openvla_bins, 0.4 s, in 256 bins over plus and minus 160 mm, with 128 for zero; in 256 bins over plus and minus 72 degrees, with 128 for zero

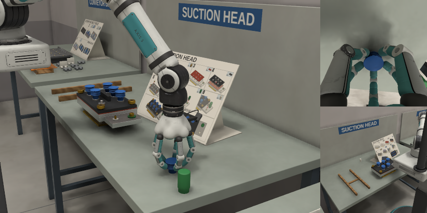R 36 162 1081, 0 95 31, -28 30 -91, 41, tips 0 -28 147, 29 -9 146, 17 23 147, -17 23 147, -29 -10 146. Base. Camera 526, 0 -95 -31

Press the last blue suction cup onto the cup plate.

128 125 127 128 127 128 60 128 127 128 125 129 128 128 128 128 128 128 128 131 130 128 128 128 128
